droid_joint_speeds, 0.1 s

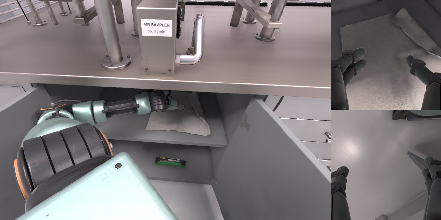R joints -13 0 127 0 -113 -90, 328 -237 348, 0 0 -100, 0 100 0, 126, tips 0 -75 146, 12 74 147, -12 74 147. L joints -14 63 118 18 -62 148, 520 496 486, 67 34 -66, 40 -92 -7, 69, tips 0 44 146, 12 -43 147, -12 -43 147. Torso joints 255. Head 50 44. Camera 104 64 1021, 46 55 -70, 76 -64 0

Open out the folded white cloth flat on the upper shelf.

[0.00, 0.00, 0.00, 0.00, 0.00, 0.00, 0.00, 0.000, 0.000, 0.000, 0.000, 0.000, 0.000, 0.000, 0.000, 0.000, -0.13, 0.22, 0.08, 0.10, 0.52, -0.22, 0.45, 0.000, 0.000, 0.000, 0.000, 0.000, 0.000, 0.000, 0.000, 0.000, -0.001, 0.00, 0.00]
